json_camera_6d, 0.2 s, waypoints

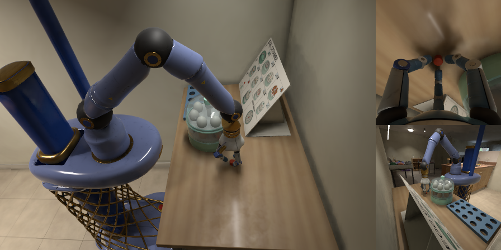R 175 136 940, 14 73 67, -33 -61 72, 31, tips 0 -24 146, 20 12 146, -21 12 146. Base. Camera 780, -13 -73 -67
{"arm": {"position": [0.175, 0.136, 0.940], "rotation": [-0.935, 0.319, -0.157, -0.328, -0.605, 0.725], "gripper": 0.031, "thumb": [0.000, -0.024, 0.146], "index": [0.020, 0.012, 0.146], "middle": [-0.021, 0.012, 0.146]}, "base": [0.000, 0.000, 0.000]}

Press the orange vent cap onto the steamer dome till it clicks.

{"arm": {"position": [0.176, 0.142, 0.945], "rotation": [-0.935, 0.320, -0.156, -0.328, -0.605, 0.725], "gripper": 0.034, "thumb": [0.000, -0.026, 0.146], "index": [0.021, 0.013, 0.147], "middle": [-0.022, 0.013, 0.146]}, "base": [0.000, 0.000, 0.000]}
